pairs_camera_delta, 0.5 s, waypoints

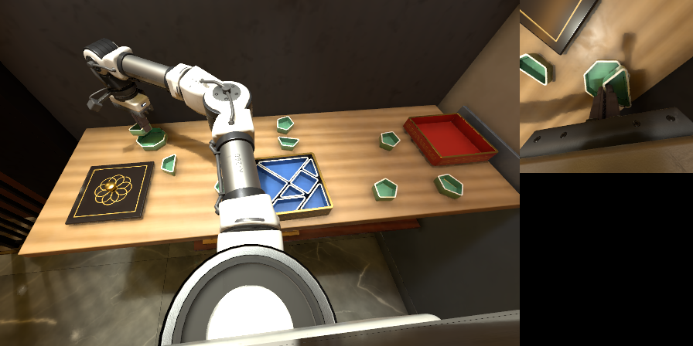R -375 -150 700, 0 59 81, -89 -37 27, 2. Base. Head -6 54. Camera 547, 0 -59 -81

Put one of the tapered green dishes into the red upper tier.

position x=+0 y=+0 z=+0 rotation rx=-0.1 ry=+0.2 rz=+0.5 grip=-2 | base forward=+0 left=-97 turn_left=+0.0
